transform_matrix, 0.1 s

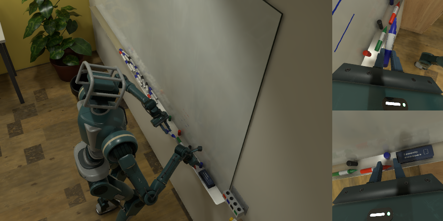R 493 -276 843, 56 0 -83, 0 -100 0, 31. L 433 0 863, 32 -59 -74, -95 -19 -25, 18. Base. Camera -232 -1250 2519, 32 62 -72, 90 -44 2
right matrix: 0.826 0.003 0.564 0.493 0.001 -1.000 0.003 -0.276 0.564 -0.002 -0.826 0.843; gripper: 0.031
left matrix: -0.006 -0.948 0.317 0.433 -0.785 -0.192 -0.589 0.000 0.620 -0.252 -0.743 0.863; gripper: 0.018
base: 0.000 0.000 0.000

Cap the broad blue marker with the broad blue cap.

right matrix: 0.826 0.003 0.564 0.502 0.002 -1.000 0.002 -0.276 0.564 -0.001 -0.826 0.829
left matrix: -0.005 -0.948 0.317 0.433 -0.785 -0.193 -0.589 0.000 0.620 -0.252 -0.743 0.863; gripper: 0.000
